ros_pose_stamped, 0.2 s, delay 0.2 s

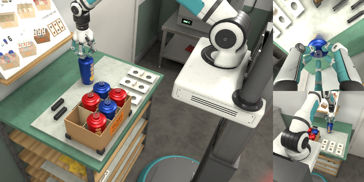R 710 -41 207, 0 0 -100, 100 0 0, 39, tips 0 -27 147, 28 -9 146, 16 22 147, -17 23 147, -28 -9 146. Base. Camera 42 810 967, 28 -67 -69, -89 -44 6
pose: {position: {x: 0.7104, y: -0.0408, z: 0.2066}, orientation: {x: -0.708, y: -0.706, z: 0.002, w: 0.001}}
gripper: {position: 0.0392}
thumb: {thumb_x: 0.0000, thumb_y: -0.0269, thumb_z: 0.1470}
index: {index_x: 0.0276, index_y: -0.0092, index_z: 0.1464}
middle: {middle_x: 0.0164, middle_y: 0.0225, middle_z: 0.1466}
ring: {ring_x: -0.0166, ring_y: 0.0226, ring_z: 0.1469}
little: {little_x: -0.0278, little_y: -0.0092, little_z: 0.1464}
base: {forward: 0.0000, left: 0.0000, turn_left: 0.000}

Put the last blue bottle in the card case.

pose: {position: {x: 0.7104, y: -0.0411, z: 0.1967}, orientation: {x: -0.708, y: -0.706, z: 0.001, w: 0.000}}
gripper: {position: 0.0220}
thumb: {thumb_x: 0.0000, thumb_y: -0.0169, thumb_z: 0.1470}
index: {index_x: 0.0211, index_y: -0.0070, index_z: 0.1464}
middle: {middle_x: 0.0117, middle_y: 0.0161, middle_z: 0.1467}
ring: {ring_x: -0.0108, ring_y: 0.0150, ring_z: 0.1470}
little: {little_x: -0.0214, little_y: -0.0070, little_z: 0.1464}
